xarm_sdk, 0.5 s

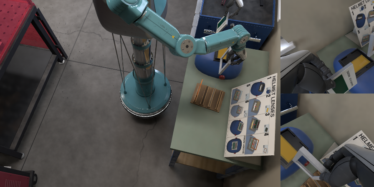R 510 -121 1112, -42 -4 -91, 91 2 -42, 0, tips 15 39 123, 22 52 124, 3 52 125. L 472 163 1128, -32 -30 -90, -95 9 31, 2, tips 16 -37 124, 21 -54 125, 5 -54 125. Base. Camera 281 -877 2244, -15 38 -91, 97 24 -6
right.set_servo_cartesian([509.9, -120.7, 1112.3, -155.2, 1.8, 92.2])
right.set_gripper_position(0)
right.move_thumb(15.3, 39.3, 123.3)
right.move_index(21.7, 51.8, 124.4)
right.move_middle(2.9, 52.1, 124.8)
left.set_servo_cartesian([472.0, 163.4, 1128.1, 161.2, -18.0, -89.2])
left.set_gripper_position(21)
left.move_thumb(15.5, -36.8, 124.3)
left.move_index(20.6, -54.5, 124.7)
left.move_middle(4.7, -53.8, 124.7)
base.move(0.0, 0.0, 0.0)

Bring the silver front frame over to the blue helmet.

right.set_servo_cartesian([508.0, -133.9, 1119.2, -155.2, 1.6, 92.2])
right.move_thumb(19.5, 73.7, 104.1)
right.move_index(18.3, 29.1, 111.5)
right.move_middle(4.3, 41.7, 119.0)
left.set_servo_cartesian([472.0, 163.3, 1128.4, 161.2, -18.0, -89.2])
left.set_gripper_position(0)
left.move_thumb(21.4, -74.7, 103.4)
left.move_index(19.4, -30.4, 111.7)
left.move_middle(4.7, -40.8, 117.7)
base.move(-0.1, -0.2, 0.0)
